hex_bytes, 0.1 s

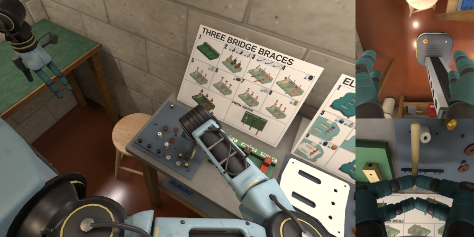R 96 638 384, 18 92 35, -89 0 46, 0, tips 19 -6 109, 19 7 109, -19 5 108, -19 -5 108. L -392 506 500, 0 100 0, 86 0 -52, 112, tips 19 66 131, 19 -66 131, -19 -66 131, -19 66 131. Base. Camera 1553, 2 81 59, 100 -2 0

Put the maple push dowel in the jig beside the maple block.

84E74484E8097E9834FFC800800800800800800800800800800800800800800800800800800000800800800800800800800800800800800800800800800
